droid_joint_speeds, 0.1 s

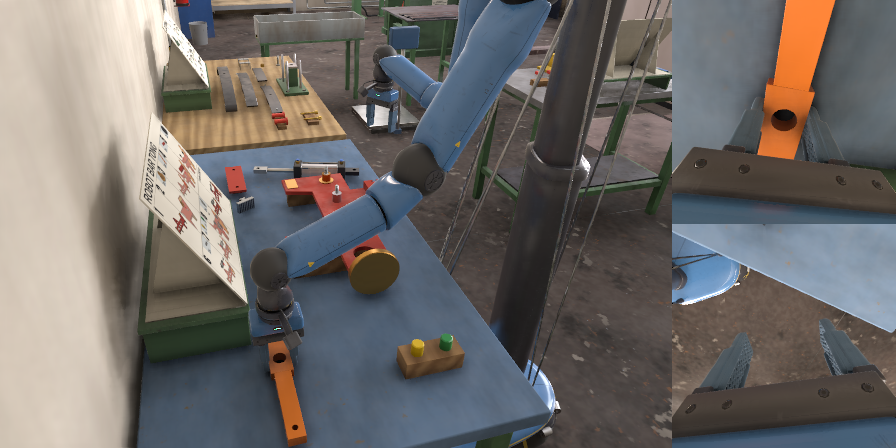R joints 49 -3 111 0 -108 78, 299 -463 148, 0 0 -100, 80 -60 0, 78. L joints 32 26 48 0 -74 -102, 493 469 15, 0 0 -100, 94 33 0, 44. Torso joints 829. Base. Camera 334 1144 765, 6 -84 -54, -100 -7 0

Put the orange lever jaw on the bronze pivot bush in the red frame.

[0.06, 0.00, -0.01, 0.02, 0.01, -0.05, 0.17, -0.09, -0.38, 1.02, -0.02, -0.61, 0.01, 0.64, 0.001, 0.000, 0.000, 0.00]
